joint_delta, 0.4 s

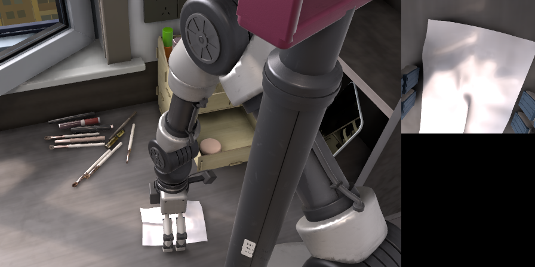R joints -66 45 123 0 12 123, 186 345 2, 0 0 -100, -84 -54 0, 117. Torso joints 14. Camera -296 117 845, 66 24 -71, 41 -91 7

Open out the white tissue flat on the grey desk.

R500492501499506501486
